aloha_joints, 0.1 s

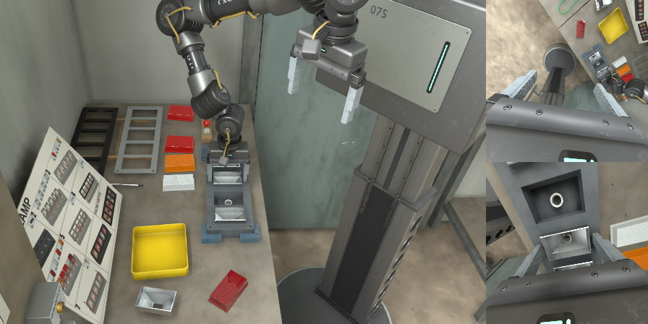R joints 41 62 -109 119 -36 -46 77, 207 -367 56, 1 0 -100, 76 -65 0, 94. L joints 137 -4 -97 118 -55 36 -139, 314 -39 541, 0 0 -100, 0 -100 0, 110. Torso joints 944. Base. Camera 890 315 967, -55 -51 -66, -71 70 6
[2.399, -0.075, -1.695, 2.062, -0.957, 0.622, -2.426, 1.00, 0.724, 1.091, -1.896, 2.077, -0.625, -0.795, 1.349, 0.85, 0.944, 0.000, 0.000, 0.000]

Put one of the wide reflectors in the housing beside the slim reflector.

[2.399, -0.075, -1.695, 2.062, -0.957, 0.622, -2.426, 1.00, 0.725, 1.091, -1.896, 2.078, -0.627, -0.794, 1.351, 0.89, 0.944, 0.000, 0.000, 0.000]
